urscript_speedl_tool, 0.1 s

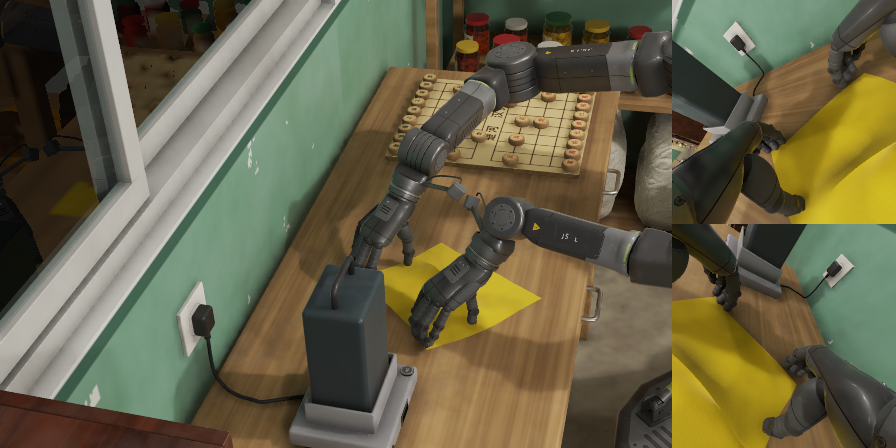R 17 1138 1478, -1 100 0, -77 -1 -64, 78, tips 15 0 124, 21 93 125, 4 93 125, -12 93 122, -28 94 107. L 104 1138 1323, -2 100 0, 94 2 34, 79, tips 14 1 124, 21 -93 125, 4 -92 125, -13 -93 122, -27 -94 108. Camera 1153, -4 57 82, 100 7 0

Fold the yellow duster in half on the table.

speedl(in_tool([0.001, 0.014, -0.001, 0.00, 0.00, 0.00]), a=5) # right
rq_move(90) # right
set_thumb([-0.002, 0.010, 0.003]) # right
set_index([0.000, 0.000, 0.000]) # right
set_middle([0.000, 0.000, 0.000]) # right
set_ring([0.000, 0.000, 0.000]) # right
set_little([0.000, 0.000, 0.000]) # right
speedl(in_tool([0.001, -0.019, 0.001, 0.00, 0.00, 0.00]), a=5) # left
rq_move(56) # left
set_thumb([0.000, 0.000, 0.000]) # left
set_index([0.000, 0.000, 0.000]) # left
set_middle([0.005, -0.010, 0.004]) # left
set_ring([0.000, 0.000, 0.000]) # left
set_little([0.000, 0.000, 0.000]) # left
